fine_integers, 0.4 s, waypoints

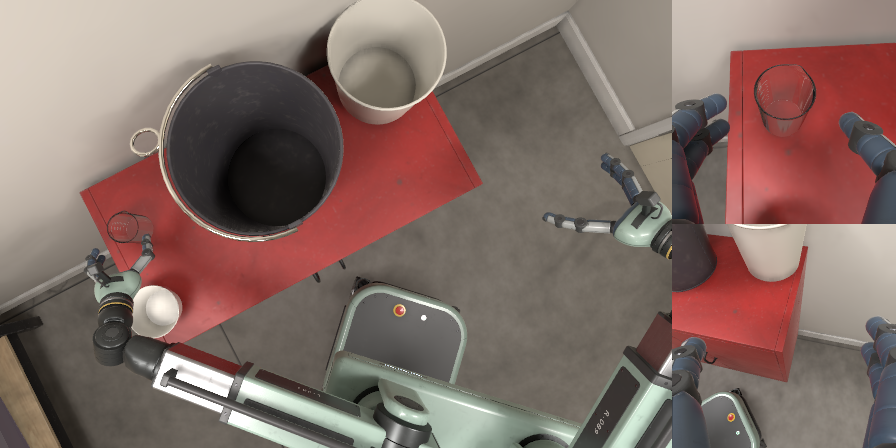R 590 -27 1211, 38 66 -65, 87 -50 0, 126, tips 0 -75 146, 12 74 147, -12 74 147. L 222 810 1031, 59 45 -67, 60 -80 0, 92, tips 0 55 146, 12 -54 147, -12 -54 147. Camera 357 382 2025, 5 0 -100, 29 -96 2
59003,-2668,121107,-21917,-12670,-10043,12610,0,-7490,14558,1152,7365,14673,-1152,7364,14673,22205,81000,103111,-25207,-8475,-11118,9223,0,5527,14564,1152,-5405,14681,-1151,-5406,14680

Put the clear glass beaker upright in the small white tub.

58991,-2683,121108,-21915,-12656,-10028,12610,0,-7487,14560,1151,7360,14675,-1152,7360,14675,24026,82109,100991,-25208,-8479,-11124,9176,0,5518,14506,1151,-5383,14663,-1152,-5383,14663
